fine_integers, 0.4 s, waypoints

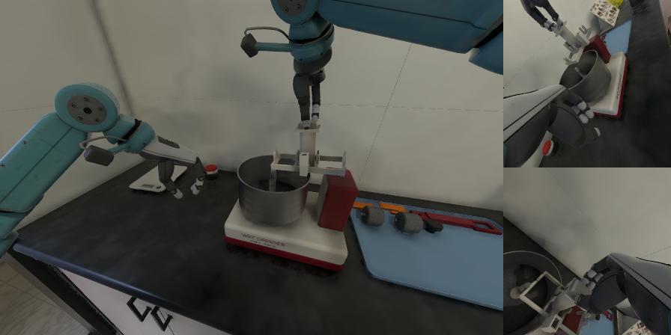R 573 -125 357, -5 -15 -99, 90 -44 2, 20, tips 15 30 124, 22 64 125, 4 65 125. L 511 152 210, 0 1 -100, -54 84 1, 21, tips 15 -29 124, 21 -65 125, 5 -65 125. Base. Head 0 29. Camera 195 0 450, 87 0 -49, 0 -100 0
57341,-12478,35720,25820,16041,-1848,1981,1489,3000,12412,2174,6426,12522,389,6536,12520,51088,15210,20963,8804,-30156,-91,2142,1536,-2862,12412,2126,-6490,12515,454,-6518,12509,0,0,0,14,5136

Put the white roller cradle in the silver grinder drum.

59988,-5978,34017,25010,18945,20,548,1913,6150,11023,2026,4329,11688,430,5352,12071,51103,15212,20945,8800,-30153,-85,2046,1535,-2848,12414,2127,-6431,12518,458,-6462,12537,5,11,3,21,5136
